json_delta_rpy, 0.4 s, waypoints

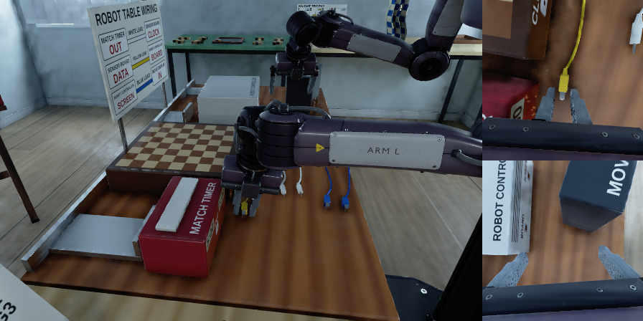R 440 -355 922, 8 -41 -91, -98 -17 -1, 110. L 525 104 803, 15 -14 -98, -99 -10 -14, 23. Base. Camera 459 613 1216, 12 -86 -50, -99 -14 -1

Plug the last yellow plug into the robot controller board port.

{"right": {"position": {"x": -25.2, "y": -39.4, "z": 5.9}, "rotation": {"roll": 0.0, "pitch": 0.2, "yaw": -20.2}}, "left": {"position": {"x": 0.3, "y": 0.2, "z": -6.1}, "rotation": {"roll": -0.4, "pitch": 0.2, "yaw": 0.0}}, "base": {"forward": 0.2, "left": 0.0, "turn_left": 0.0}}
